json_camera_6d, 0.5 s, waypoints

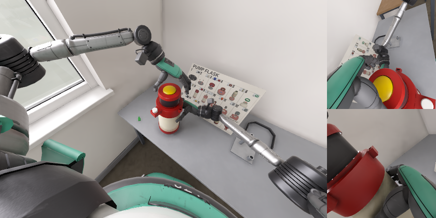R 51 13 605, -92 40 5, -29 -75 59, 96, tips 15 -18 120, 21 110 122, 4 108 124, -13 106 122, -28 101 104. L 34 -76 467, 0 68 74, -100 -7 6, 96, tips 15 21 118, 21 -114 119, 4 -115 120, -13 -115 117, -28 -110 98. Base. Head 19 48. Camera 1344, -2 -61 -79
{"right": {"position": [0.051, 0.013, 0.605], "rotation": [-0.274, -0.527, -0.804, -0.294, -0.751, 0.592], "gripper": 0.096, "thumb": [0.015, -0.018, 0.120], "index": [0.021, 0.110, 0.122], "middle": [0.004, 0.108, 0.124], "ring": [-0.013, 0.106, 0.122], "little": [-0.028, 0.101, 0.104]}, "left": {"position": [0.034, -0.076, 0.467], "rotation": [-0.095, 0.732, -0.675, -0.995, -0.072, 0.063], "gripper": 0.096, "thumb": [0.015, 0.021, 0.118], "index": [0.021, -0.114, 0.119], "middle": [0.004, -0.115, 0.120], "ring": [-0.013, -0.115, 0.117], "little": [-0.028, -0.110, 0.098]}, "base": [0.000, 0.000, 0.000], "head": [0.330, 0.839]}

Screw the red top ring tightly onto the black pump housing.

{"right": {"position": [0.051, 0.013, 0.605], "rotation": [-0.273, -0.528, -0.804, -0.295, -0.749, 0.593], "gripper": 0.096, "thumb": [0.013, -0.013, 0.121], "index": [0.021, 0.104, 0.125], "middle": [0.004, 0.105, 0.125], "ring": [-0.013, 0.103, 0.122], "little": [-0.028, 0.102, 0.103]}, "left": {"position": [0.036, -0.078, 0.468], "rotation": [0.739, 0.471, -0.482, -0.670, 0.590, -0.452], "gripper": 0.096, "thumb": [0.015, 0.020, 0.118], "index": [0.021, -0.114, 0.119], "middle": [0.004, -0.114, 0.121], "ring": [-0.013, -0.115, 0.117], "little": [-0.028, -0.112, 0.096]}, "base": [0.000, 0.000, 0.000], "head": [0.330, 0.839]}
